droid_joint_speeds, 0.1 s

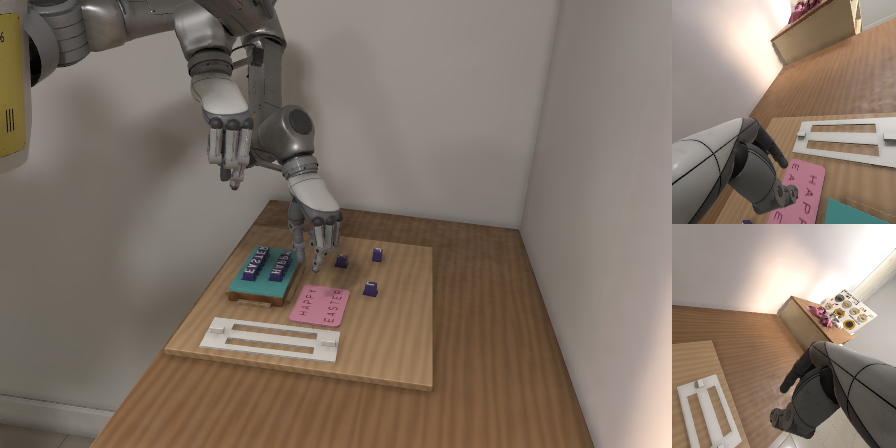R joints 116 20 -92 92 -88 100 -40, 503 70 1133, 0 0 -100, 65 -76 0, 13, tips 15 29 134, 16 71 135, 7 47 80, -11 44 71. L joints 90 72 -126 120 20 -20 82, 583 239 951, -1 0 -100, -81 58 1, 14, tips 15 -29 134, 16 -72 135, 7 -47 80, -11 -44 72. Torso joints 782. Base. Camera 901 -885 1431, -22 92 -33, 96 27 9

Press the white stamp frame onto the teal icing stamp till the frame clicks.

[-0.20, -0.32, -0.14, -0.23, 0.10, 0.06, 0.58, 0.90, 0.000, -0.010, 0.004, -0.006, 0.027, 0.009, 0.000, 0.000, 0.000, 0.000, 0.000, 0.000, 0.21, -0.41, -0.17, -0.38, 0.23, 0.50, -0.31, 0.86, 0.000, 0.000, 0.000, 0.000, 0.000, 0.000, 0.000, 0.000, 0.000, 0.000, 0.000, 0.000, 0.001, 0.000, 0.000, 0.00]
